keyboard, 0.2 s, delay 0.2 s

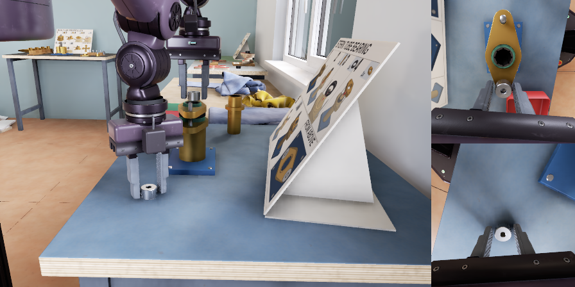R -109 257 533, -1 100 0, 87 0 49, 36. L -44 130 748, 0 100 0, -100 0 10, 34. Base. Camera 273, 1 31 95, 100 -2 0

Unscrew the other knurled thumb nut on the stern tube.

L> e18 x34
